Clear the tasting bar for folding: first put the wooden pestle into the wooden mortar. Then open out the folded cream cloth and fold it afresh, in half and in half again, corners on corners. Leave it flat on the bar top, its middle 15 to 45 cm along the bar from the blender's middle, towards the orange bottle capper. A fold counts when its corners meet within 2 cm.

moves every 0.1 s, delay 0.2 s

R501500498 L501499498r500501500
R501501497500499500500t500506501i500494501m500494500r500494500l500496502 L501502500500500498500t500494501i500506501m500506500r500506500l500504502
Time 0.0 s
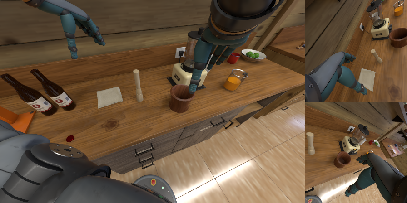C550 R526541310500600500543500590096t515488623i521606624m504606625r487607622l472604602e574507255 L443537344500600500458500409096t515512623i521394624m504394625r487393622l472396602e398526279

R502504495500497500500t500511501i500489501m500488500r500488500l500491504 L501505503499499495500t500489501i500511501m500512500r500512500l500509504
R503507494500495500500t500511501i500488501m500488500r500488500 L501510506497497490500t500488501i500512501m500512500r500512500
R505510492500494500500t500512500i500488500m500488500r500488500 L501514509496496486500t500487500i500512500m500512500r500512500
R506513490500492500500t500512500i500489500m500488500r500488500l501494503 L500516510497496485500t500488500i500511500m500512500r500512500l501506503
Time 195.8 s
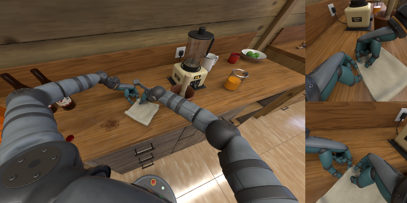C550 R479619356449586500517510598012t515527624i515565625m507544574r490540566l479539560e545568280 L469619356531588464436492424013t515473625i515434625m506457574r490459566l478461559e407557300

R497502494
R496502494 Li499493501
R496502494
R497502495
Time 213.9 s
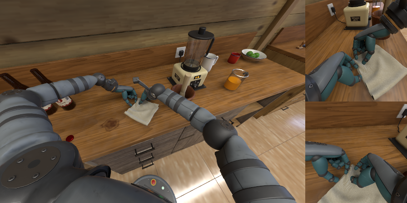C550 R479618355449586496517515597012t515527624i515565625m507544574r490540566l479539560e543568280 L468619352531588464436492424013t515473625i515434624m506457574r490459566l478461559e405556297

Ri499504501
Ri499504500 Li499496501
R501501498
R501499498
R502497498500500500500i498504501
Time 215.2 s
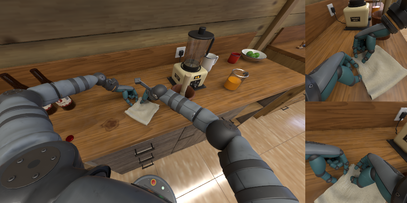C550 R481618356449586500517511598013t515527624i515567626m507543574r490540566l479539560e545569280 L468619352531588464436492424014t515473625i515432625m506457574r490459566l478461559e405556297

R505502496i499500500 Li499497501
R506502495
R507502495
R507502495
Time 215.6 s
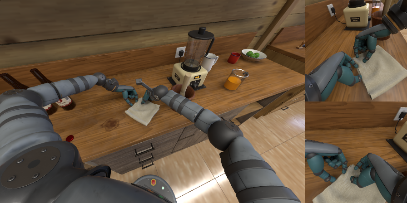C550 R483619356449586500517511598012t515527624i515565625m507543574r490540566l479539560e547569280 L468619352531588464436492424013t515473625i515433626m506457574r490459566l478461559e405556297

R507502496i499502501
R506502496 Li499497500
Ri499503501 L500502498
hold
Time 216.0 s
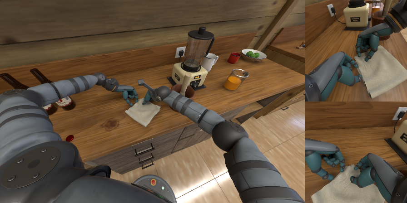C550 R485619355448586500517511598012t515527624i515565625m507543574r490540566l479539560e550569279 L468619352531588464436492424013t515473625i515433626m506457574r490459566l478461559e405556297

Ri499504501
hold
R502500498 L500499498
R502497498i498504500 L500494498
R501494498i498504500 L500489498i500498500
R500490498 L500486498i500501500
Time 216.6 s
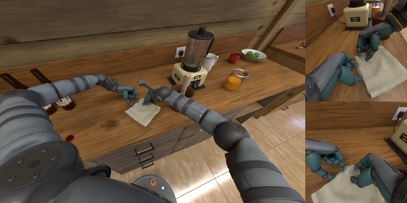C550 R485618354449586500517511598013t515527624i515566626m507543574r490540566l479539560e551569279 L468618352531588464436492424014t515473625i514431626m506457574r490459566l478461559e404556297

R500488497i499500500 L500488498i500502500
R500489497i500498500 Li500502500
R501492498
L501499499
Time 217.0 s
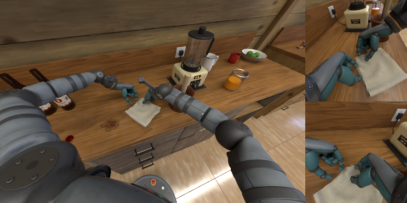C550 R485614354449586499517511598014t515527624i514568626m507544575r490540566l479539560e551567279 L468614352531588464436491424014t515473625i515431626m506457574r490459566l478461559e403555296

hold
Ri500499500
hold
R503497494501499499500 Lt500505500i500497500
R507492486501497497500 Lt500508500i500493500
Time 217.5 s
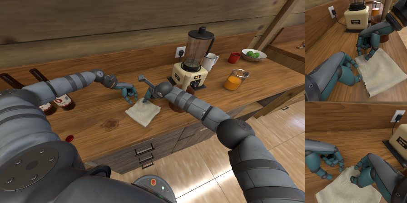C550 R485613354449586499517511598013t515527624i515567626m507543574r490540566l479539560e552566279 L468614352531588464436491424014t515473625i515432626m506457574r490459566l478461559e403555296

R513487477502495494500 L501495495502500502500
R518482469503493493500 L502488489505499504500
R522479464504492492500e533489491 L503484482508498506500
R523479462503491491500e531490489 L505486475511499509500
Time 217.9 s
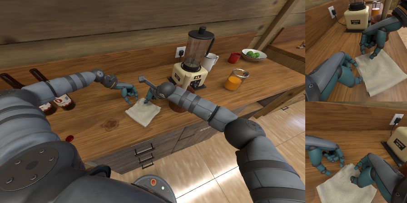C550 R490609347454589499513508599013t515527624i515566626m507543574r490540566l479539560e562563277 L468612351529589466436492424024t515480625i515426626m506457574r490459566l478461559e402553293

R525481462503491491500e532487486 L508492471512499510500
R527485463503491491500 L511498469512498509500
R529488463503490490500 L513503468511498509500
R530490463503490490500 L514504467511499509500
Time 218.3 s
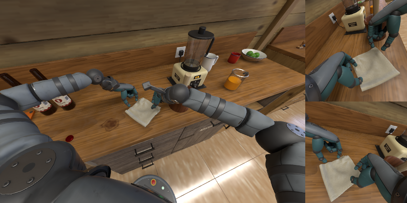C550 R500601332467594499501501600013t515527624i515566626m507543574r490540566l479539560e577557271 L470608341518597482439496421025t515481625i515425626m506457574r490459566l478461559e397550286

R531491464503491491500 L513504469511499509500
R531492464503491491500 L511503474510498508500
R527493467503492492500 L508501483507499505500
R522494474502493493500 L504500492
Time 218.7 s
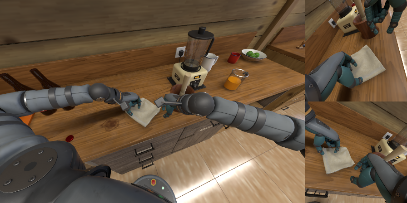C550 R516596315482598501485496599013t515527624i515566626m507543574r490540566l479539560e590552261 L475610327503600500441502419025t515481625i515425626m506457574r490459566l478461559e396550286

R514496483501495495500
R506498492
hold
hold
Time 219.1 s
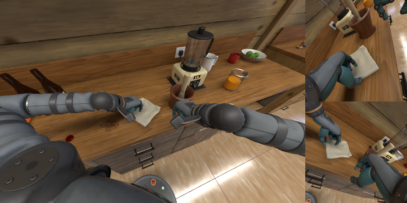C550 R522595308489599503478494597013t515527624i515566626m507543574r490540566l479539560e595550254 L476610326502600503441503420025t515481625i515425626m506457574r490459566l478461559e396551287

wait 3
R500500499
hold
R501500499
R501500499
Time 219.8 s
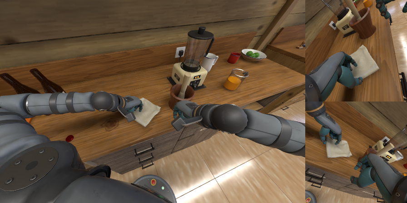C550 R522595307489599503478495597013t515527624i515566626m507543574r490540566l479539560e595550254 L476610326502600502441503420025t515481625i515425626m506457574r490459566l478461559e396551286

hold
L500501498
L500509498
L500517497
L500517498
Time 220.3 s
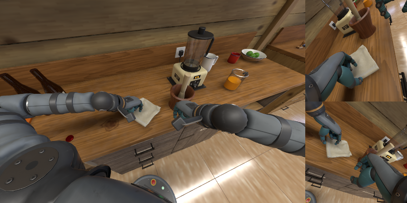C550 R522595308489599503478495597013t515527624i515566626m507543574r490540566l479539560e595550254 L476612326502600502441503420025t515481625i515425626m506457574r490459566l478461559e396551287

L500513498
L500510498
L500508498
hold
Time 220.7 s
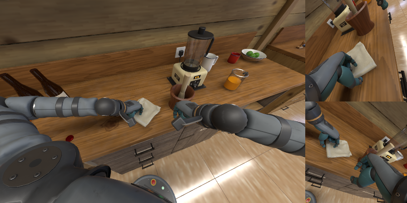C550 R522595308489599503478495597013t515527624i515566626m507543574r490540566l479539560e595550254 L476618325502600502441503420025t515481625i515425626m506457574r490459566l478461559e397552288

hold
Li501499499
hold
Lt500496500i500505500
Lt501494500i500504500
Li500504500
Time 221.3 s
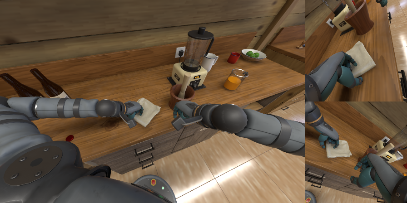C550 R522595308489599503478495597013t515527624i515566626m507543574r490540566l479539560e595550254 L476619325502600503441503420025t515481625i515425625m506457574r490459566l478461559e397552288

Lt500495500i500505500
Lt500495500
Li500505500
Lt500495500i500506500
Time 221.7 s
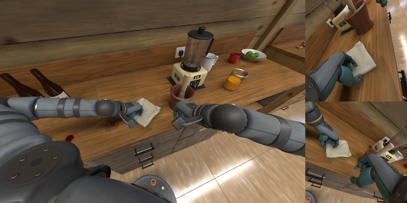C550 R522595308489599503478495597013t515527624i515566626m507543574r490540566l479539560e595550254 L476619326502600503440503420017t515475625i515429626m506457574r490459566l478461559e397552288

Lt500495500i500506500
Lt500495500i500507500
Lt500495500i501507500
Lt500495500i501508500
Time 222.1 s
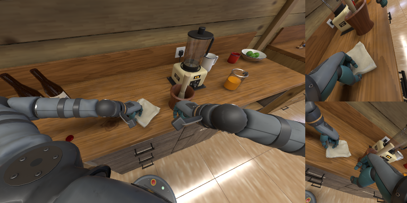C550 R522595308489599503478495597013t515527624i515566626m507543574r490540566l479539560e595550254 L476619326502600503440504420010t515469625i515433626m506457574r490459566l478461559e397552288

Lt500495499i501509499
Lt500494500i501510499
Li501504499
Lt500495500
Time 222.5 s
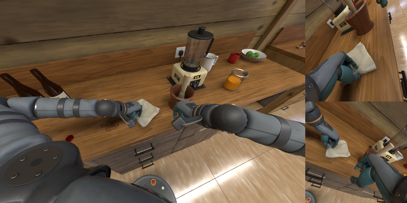C550 R522595308489599503478495597013t515527624i515566626m507543574r490540566l479539560e595550254 L476619326502600503440504420001t515465625i515439626m506457574r490459566l478461559e397552288

Lt500494499
Lt500492499
L500502498
Lt500494499
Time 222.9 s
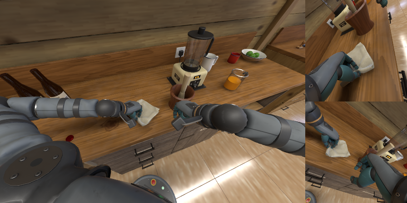C550 R522595308489599503478495597013t515527624i515566626m507543574r490540566l479539560e595550254 L476619326502600503441504420000t515459625i516439626m506457574r490459566l478461559e397552288

Lt500494499
Lt501496498i501506498
Lt501492497i501511497m500500498r500500498l500500498
Lt501488495i502515495m500500497r500500497l501500497
Lm500500497
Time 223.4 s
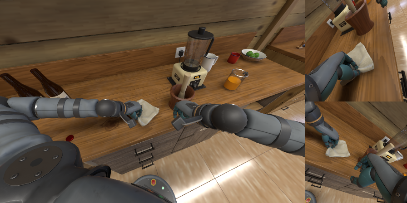C550 R522595308489599503478495597013t515527624i515566626m507543574r490540566l479539560e595550254 L476619326502600503441504420000t515457625i516440626m506456574r490459566l478461559e397552288

Lm500500497r500500497l501499498
Li502512496m500500497r500500497l501500498
Lm500500497l500500498
Lm500500497r500500497l500500498
Lm500500497l500500498
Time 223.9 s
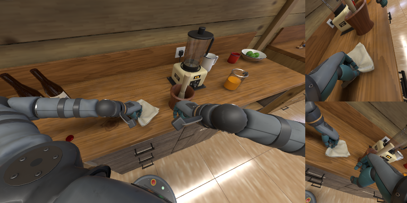C550 R522595308489599503478495597013t515527624i515566626m507543574r490540566l479539560e595550254 L476619326502600503441504420000t515457624i516441625m507456568r490460560l479460554e397552288

L500501499m500500497r500499497l500499498
L500494500m500500497l500499498
L501486501m500500497r500499498
L503480502r500499498l500499499
L504478502m500499498l500499499
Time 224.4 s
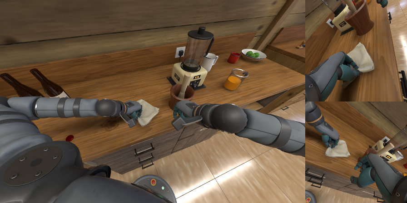C550 R522595308489599503478495597013t515527624i515566626m507543574r490540566l479539560e595550254 L476616326502600503441503420000t515457624i516441625m507456565r490459558l479459552e397552288

L503476502r499499499
L502475502r499499499
L502472502
L501470501
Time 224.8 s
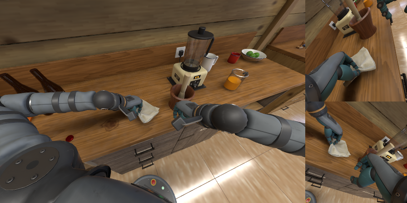C550 R522595308489599503478495597013t515527624i515566626m507543574r490540566l479539560e595550254 L477607327502600503441503420000t515457624i516441625m507455563r490458556l478458551e397551288

L501469500
L501468500
L501468501
L501469501
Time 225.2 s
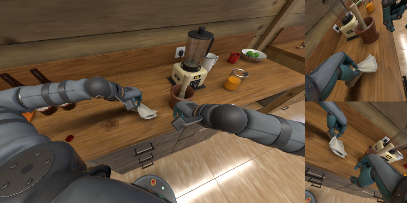C550 R522595308489599503478495597013t515527624i515566626m507543574r490540566l479539560e595550254 L477594328502600503441503420000t515457624i516441625m507455563r490457556l478458551e397549288

L501472500
L501477499
L501486499
hold
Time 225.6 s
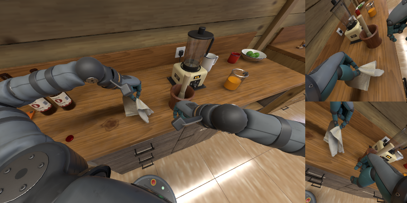C550 R522595308489599503478495597013t515527624i515566626m507543574r490540566l479539560e595550254 L477580329502600503441503420000t515457624i516441625m507455563r490457556l478458551e399548290

hold
hold
hold
hold
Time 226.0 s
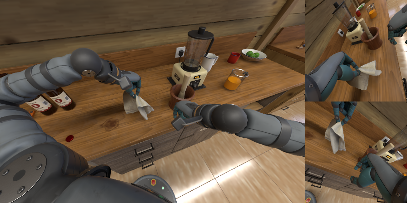C550 R522595308489599503478495597013t515527624i515566626m507543574r490540566l479539560e595550254 L478579329502600502441503420000t515457624i516441625m507455563r490457556l478458551e399548291

hold
hold
hold
hold
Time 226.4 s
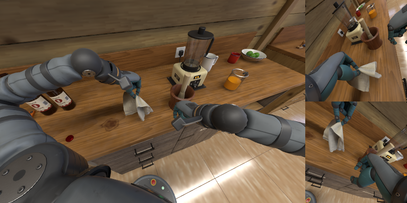C550 R522595308489599503478495597013t515527624i515566626m507543574r490540566l479539560e595550254 L478579329502600502441503420000t515457624i516441625m507455563r490457556l478458551e399548291

hold
hold
hold
hold
